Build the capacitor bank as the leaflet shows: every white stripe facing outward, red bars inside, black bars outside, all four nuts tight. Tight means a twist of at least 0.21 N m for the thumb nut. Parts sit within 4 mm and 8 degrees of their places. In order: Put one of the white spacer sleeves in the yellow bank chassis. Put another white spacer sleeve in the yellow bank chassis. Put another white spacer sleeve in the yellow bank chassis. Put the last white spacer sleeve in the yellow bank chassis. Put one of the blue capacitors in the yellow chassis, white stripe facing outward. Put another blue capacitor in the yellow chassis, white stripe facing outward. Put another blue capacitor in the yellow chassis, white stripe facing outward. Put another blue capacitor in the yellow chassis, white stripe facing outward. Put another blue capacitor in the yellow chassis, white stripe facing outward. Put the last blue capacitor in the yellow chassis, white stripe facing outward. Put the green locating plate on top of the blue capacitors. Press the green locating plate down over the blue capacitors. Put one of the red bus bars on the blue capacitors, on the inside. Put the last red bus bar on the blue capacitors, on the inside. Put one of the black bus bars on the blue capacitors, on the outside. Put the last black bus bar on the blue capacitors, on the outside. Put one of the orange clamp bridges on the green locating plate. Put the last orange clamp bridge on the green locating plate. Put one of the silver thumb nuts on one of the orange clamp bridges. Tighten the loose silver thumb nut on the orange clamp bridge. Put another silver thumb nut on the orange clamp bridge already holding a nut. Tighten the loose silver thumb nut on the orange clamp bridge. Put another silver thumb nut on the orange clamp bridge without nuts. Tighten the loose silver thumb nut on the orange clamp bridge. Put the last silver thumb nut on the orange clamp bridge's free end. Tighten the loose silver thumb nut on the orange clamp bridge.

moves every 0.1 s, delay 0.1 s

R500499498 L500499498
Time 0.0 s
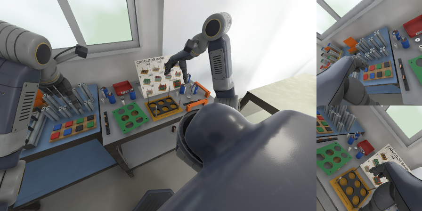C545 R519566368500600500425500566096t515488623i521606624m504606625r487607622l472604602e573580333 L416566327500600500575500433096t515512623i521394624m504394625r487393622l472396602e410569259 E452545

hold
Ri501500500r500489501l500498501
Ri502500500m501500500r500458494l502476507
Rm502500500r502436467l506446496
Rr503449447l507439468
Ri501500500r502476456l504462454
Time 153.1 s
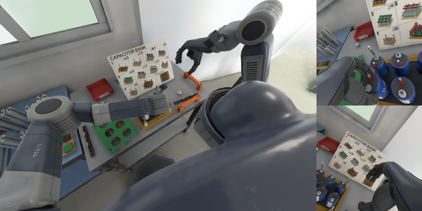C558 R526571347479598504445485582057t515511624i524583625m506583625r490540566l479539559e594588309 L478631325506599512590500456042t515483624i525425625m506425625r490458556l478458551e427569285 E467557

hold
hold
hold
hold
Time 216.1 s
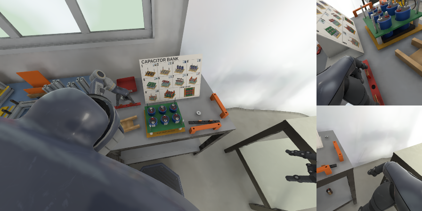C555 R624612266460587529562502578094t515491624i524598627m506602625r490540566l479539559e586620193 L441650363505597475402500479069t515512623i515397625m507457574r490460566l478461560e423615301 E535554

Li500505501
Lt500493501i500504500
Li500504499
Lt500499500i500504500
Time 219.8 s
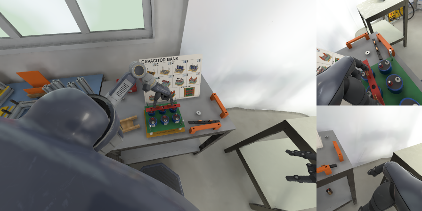C555 R624612266460587529562502578094t515491624i524598627m506602625r490540566l479539559e586620193 L506620340504597475402500482059t515504625i515405626m507455563r490457556l478458551e424610311 E535554

hold
L499501499500500499500
L499503499
L499505499501501499500
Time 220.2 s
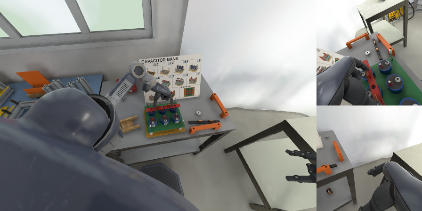C555 R624612266460587529562502578094t515491624i524598627m506602625r490540566l479539559e586620192 L506621340505597475402500482059t515504625i515405626m507455563r490457556l478458551e424611310 E535554

L499505499
L499504500
L498504500
L498504500
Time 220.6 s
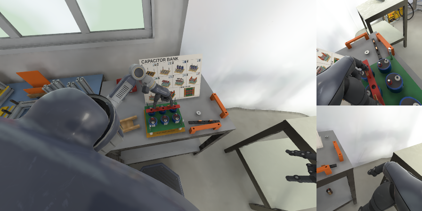C555 R624612266460587529562502578094t515491624i524598627m506602625r490540566l479539559e586620193 L505623340505597476401501483059t515504625i515405626m507455563r490457556l478458551e425612308 E535554

L499504499
L499505499
L499505499
L500504500
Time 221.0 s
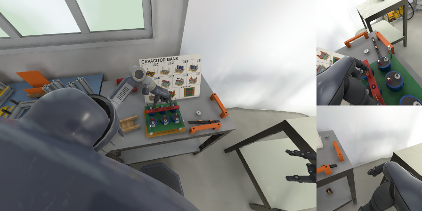C555 R624612266460587529562502578094t515491624i524598627m506602625r490540566l479539559e586620193 L505626340505597475401501483059t515504625i515405626m507455563r490457556l478458551e425613307 E535554

hold
L499499499t499476502
hold
hold
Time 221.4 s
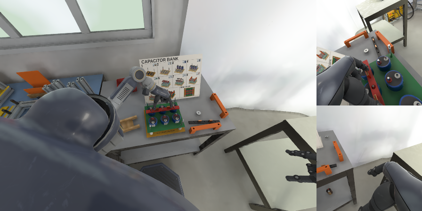C555 R624612266460587529562502578094t515491624i524598627m506602625r490540566l479539559e586620193 L505626340505597475401501483059t516505625i515405626m507455563r490457556l478458551e425613307 E535554

hold
hold
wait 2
Re503494489
Re505488478
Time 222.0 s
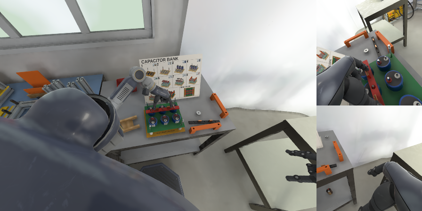C555 R624612266460587529562502578094t515491624i524598627m506602625r490540566l479539559e586619191 L505626340505597475402501483059t515505625i515405626m507455563r490457556l478458551e425613307 E535554

Re506484473
Re507481472
Re507479472
Re507476473
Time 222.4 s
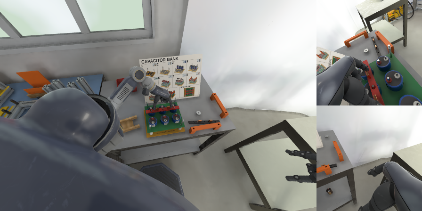C555 R624612266460587529562502578094t515491624i524598627m506602625r490540566l479539559e589611179 L505626340505597475402501483059t515505625i515405626m507455563r490457556l478458551e425613307 E535554

Re507474474
Re506475478
hold
hold
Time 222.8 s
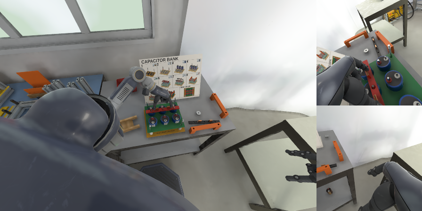C555 R624613266460587529562502578094t515491624i524598627m506602625r490540566l479539559e591602170 L505626340505597476402501483059t515505625i515405626m507455563r490457556l478458551e425613307 E535554

hold
R499490499 Lt499486502i501514502
R499481499 Lt500498500i500502500
R499476500e513485498 Lt500501500i500499500
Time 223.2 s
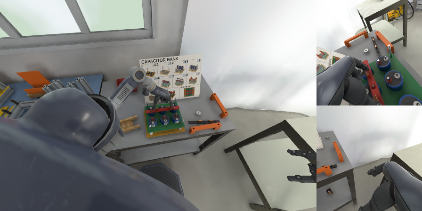C555 R624609266460587530562502578094t515491624i524598627m506602625r490540566l479539559e593601170 L505626340505597475402501483060t515505625i515404626m507455563r490457556l478458551e425613307 E535554

R500477500e513484498 L499498499t500502500i500498500
R499486500 L500489499t500503500i500497500
R499495500 L500478499i500498500
L500468499i500497499m500501503r500501502l500501502
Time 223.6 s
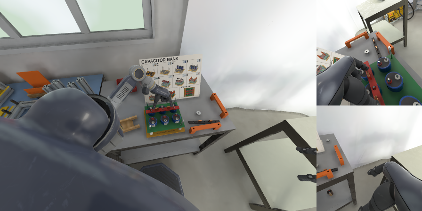C555 R624602266460587529562502578094t515491624i524598627m506602625r490540566l479539559e597596170 L505620340505597476402501483066t515509624i515400626m507455563r490457556l478458551e425612309 E535554

L500464499t500502500i500496499m500501507r500503504l501502503
L500469499m500501508r500502506l501502505
L500477499i500496499m500500506r500500504l500501503
L500487499m500500505r500500503l500500502
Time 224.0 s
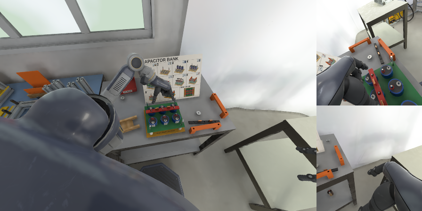C555 R624602266460587529562502578094t515491624i524598627m506602625r490540566l479539559e597596170 L506609340505597476402501483068t515510624i515397625m507457571r490459562l478460556e424605317 E535554

L499496499r500500502l500500502
Li500499500r500500502
Lr500500502
Lr500500502l501500502
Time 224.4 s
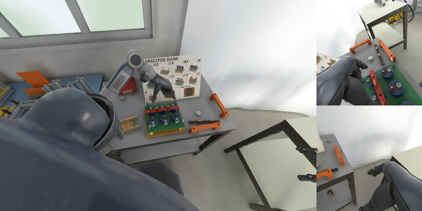C555 R624602266460587529562502578094t515491624i524598627m506602625r490540566l479539559e597596170 L506608340505597476402501483068t515510624i515397625m507457574r490459564l478460557e424605318 E535554

hold
Lr500500501
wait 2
B500499502
B500497506
L499500499 B500493513
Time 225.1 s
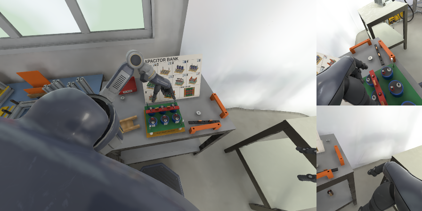C555 R624602266460587529562502578094t515491624i524598627m506602625r490540566l479539559e597596170 L506608340505597475402501483068t515510624i515397625m507457574r490459565l479461559e425605318 E535554

B500490520
B500486527
B500482533
L500499499 B501479540
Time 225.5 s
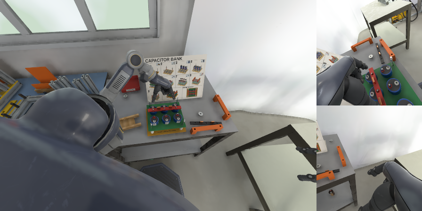C555 R624602266460587529562502578094t515491624i524598627m506602625r490540566l479539559e599596170 L506608340505597475402501483068t515510624i515397625m507457574r490459565l479461559e424605316 E535554

B501477546
B501474551
B501470557
B502468562
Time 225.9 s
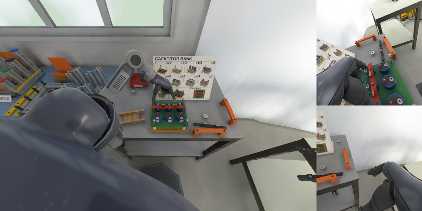C555 R624602266460587529562502578094t515491624i524598627m506602625r490540566l479539559e600596171 L506608340505597475402501483068t515510624i515397625m507457574r490459565l479461559e424605315 E535554

B502466566
B502464570
B502462574
B502460577
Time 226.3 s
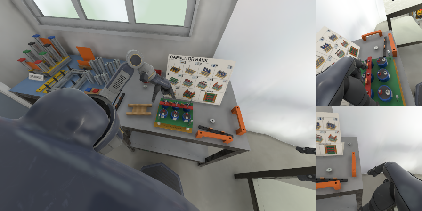C555 R624602266460587529562502578094t515491624i524598627m506602625r490540566l479539559e597596170 L506608340505597476402501483068t515510624i515397625m507457574r490459565l479461559e425605318 E535554

B502459580
B503458582
B503457583
B503456584
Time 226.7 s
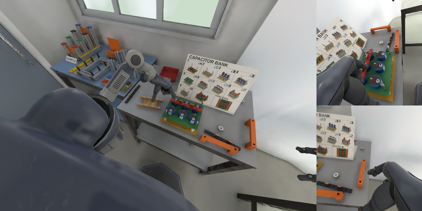C554 R624602266460587529562502578094t515491624i524598627m506602625r490540566l479539559e601596172 L506608340506597476402501483068t515510624i515397625m507457574r490459565l479461559e424605315 E535554

B503457584
B503457584
B503457583
B503458581
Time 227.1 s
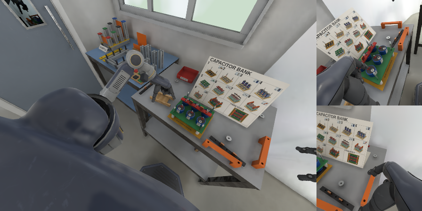C555 R624602266460587529562502578094t515491624i524598627m506602625r490540566l479539559e601596172 L506608340505597476402501483068t515510624i515397625m507457574r490459565l479461559e424605314 E535554

B503459579
B502461577
B502462574
B502464570
